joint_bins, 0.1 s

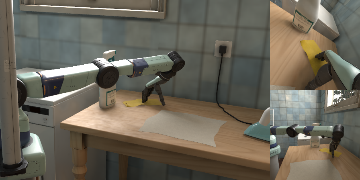R joints 80 85 13 1 18 103 -105, 235 -684 20, -7 -4 -100, 86 50 -8, 96, tips 15 -12 123, 21 104 125, 4 106 125, -13 107 122, -28 104 102. Camera -1139 32 489, 88 -39 -26, -40 -92 4

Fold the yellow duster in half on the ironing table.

130 116 129 150 128 118 127 255 128 128 128 128 128 128 128 129 128 128 128 128 128 128 128
